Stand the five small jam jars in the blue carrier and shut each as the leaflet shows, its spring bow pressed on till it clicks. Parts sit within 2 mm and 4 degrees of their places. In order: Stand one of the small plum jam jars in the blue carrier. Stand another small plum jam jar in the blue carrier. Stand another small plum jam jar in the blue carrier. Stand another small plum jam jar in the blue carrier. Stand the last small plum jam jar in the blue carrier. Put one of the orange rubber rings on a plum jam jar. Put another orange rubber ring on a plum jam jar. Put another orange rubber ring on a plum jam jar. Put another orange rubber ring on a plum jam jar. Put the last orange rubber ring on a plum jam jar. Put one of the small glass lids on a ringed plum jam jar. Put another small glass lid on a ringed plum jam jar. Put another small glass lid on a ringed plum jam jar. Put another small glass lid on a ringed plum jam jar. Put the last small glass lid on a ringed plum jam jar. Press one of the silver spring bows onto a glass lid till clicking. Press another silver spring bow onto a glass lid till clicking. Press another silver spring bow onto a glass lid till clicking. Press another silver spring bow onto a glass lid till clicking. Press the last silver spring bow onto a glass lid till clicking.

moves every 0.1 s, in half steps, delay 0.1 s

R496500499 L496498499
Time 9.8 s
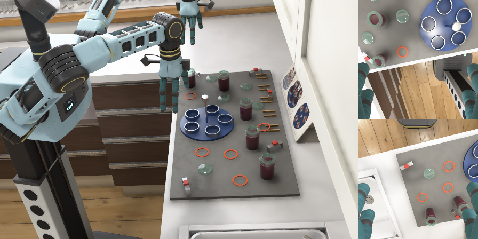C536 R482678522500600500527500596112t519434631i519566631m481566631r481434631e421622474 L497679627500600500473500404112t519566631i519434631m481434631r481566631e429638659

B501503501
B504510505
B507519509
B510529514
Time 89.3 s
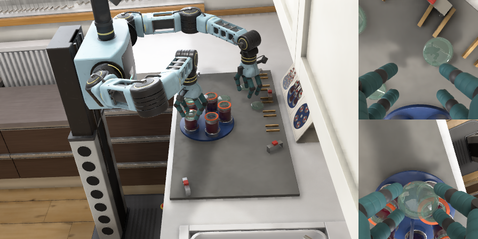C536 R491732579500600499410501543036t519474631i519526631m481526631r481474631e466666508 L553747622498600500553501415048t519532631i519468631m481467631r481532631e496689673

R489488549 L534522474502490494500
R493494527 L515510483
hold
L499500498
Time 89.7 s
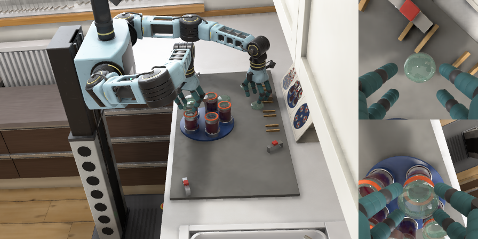C536 R489731585500600499410500543036t519474631i519526631m481526631r481474631e469664513 L557750619499600500557501417048t519532631i519468631m481467631r481532631e495691664

hold
hold
R498516501 L499524502
R498532501 L501546504
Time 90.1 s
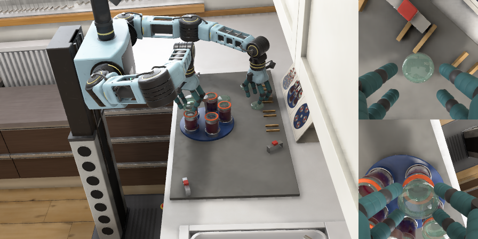C536 R489732585500600500410500543036t519474631i519526631m481526631r481474631e470665513 L558751618500600500556500417048t519532631i519468631m481467631r481532631e495691663

R498538501 L501554504
R500530500 L499542502498500499500
R498516501 L498524501
hold
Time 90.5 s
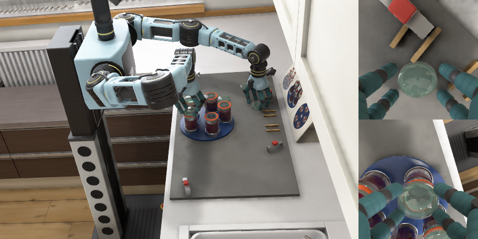C536 R490737585500600500410500543036t519474631i519526631m481526631r481474631e471667513 L558759619500600500556500417048t519532631i519468631m481467631r481532631e494695661

hold
hold
Rt500502500i500497500m500497500r500503500 Lt500495500i500505500m500505500r500495500
Rt500499500i500500501m500499500r500499500
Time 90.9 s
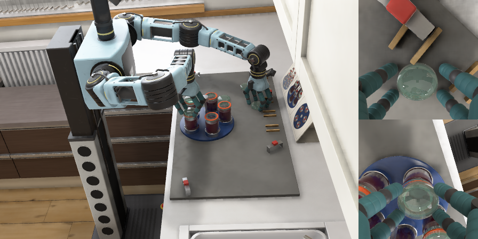C536 R489738585500600500410500543036t519474631i519526631m481526631r481474631e471667513 L558760619500600500556500417048t519532631i519468631m481468631r481532631e494695661

Rt500498500i500502500m500502500r500498500 Lt500495500i500505500m500505500r500495500
Rt500496500i500504500m500504500r500496500 Lt500495500i500505500m500505500r500495500
Rt500496500m500504500r500496500 Lt500495500i500505500m500499500r500499500
Lt500494500i500505500m500499500
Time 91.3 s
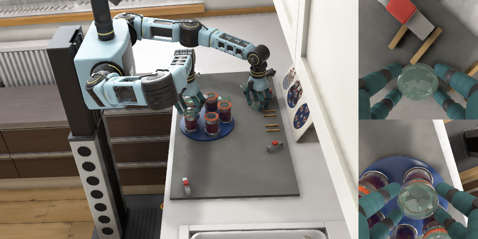C536 R489738585500600500410500543043t519470631i519529631m481530631r481470631e471667513 L558760619500600500556500417035t519525631i519474631m481471631r481528631e494695661

Ri500502500m500502500 Lt500498499i500503499m500504499r500496499
Rt500499500i500502500 Lt500497498i500506498m500509498r500492498
R498488501r500499500 Lt500498499r500493499
R498470499m500501500 Lm500507499r500494499
R503458482e480486482 L495490503i500504499m500506499
